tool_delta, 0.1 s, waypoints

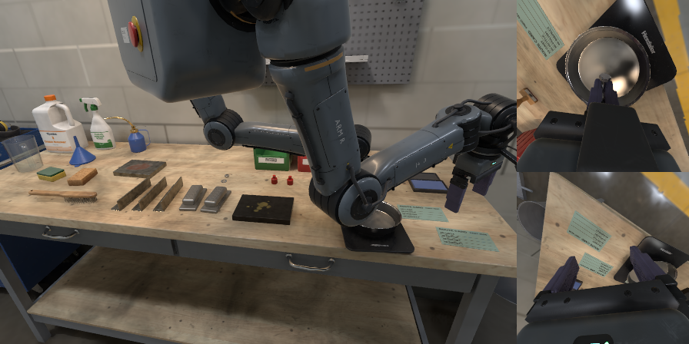R 473 383 589, 7 99 13, -88 12 -46, 94. L 277 462 684, 26 96 8, -78 26 -58, 8. Base. Camera 534, -2 44 90, 100 5 0

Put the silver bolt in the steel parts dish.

R500500500 L501501503500500499492 B500500500
